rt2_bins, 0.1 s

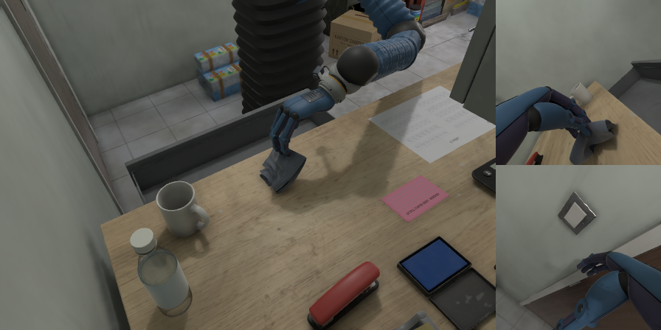R 844 87 516, 0 0 -100, 100 0 0, 116, tips 15 -27 139, 23 111 142, 6 111 142, -11 112 137. L 531 848 232, 44 0 -90, -90 0 -44, 0, tips 14 -32 144, 23 -46 143, 6 -46 143, -10 -42 138. Camera 849 1355 777, -29 -65 -71, -87 48 -9

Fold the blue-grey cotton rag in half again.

0 128 128 128 128 128 128 0 128 128 128 128 128 128 128 128 128 128 128 128 125 128 126 128 133 128 255 128 128 128 128 128 128 128 128 128 128 128 128
